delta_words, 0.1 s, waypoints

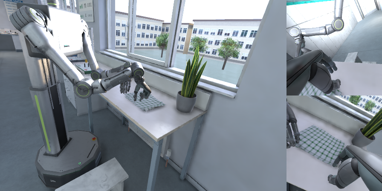R 1 427 883, -27 96 1, 78 21 59, 16, tips 18 32 148, 19 79 150, 7 52 88, -12 48 79, -25 46 71. L -136 462 1083, -2 95 -30, 4 31 95, 30, tips 18 -31 148, 25 -79 149, 5 -79 149, -15 -80 145, -32 -83 130. Camera 1380, 4 41 91, 100 -9 0

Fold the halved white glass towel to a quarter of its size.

R right 2 down 12 away 6 tipaway 0 close 1t500500500i500500500m501500499r500500500l500500500 L right 8 down 4 away 1 tipnear 1 ccw 6 tipleft 3 open 1t500500500i500500500m500500500r500501500l500500500
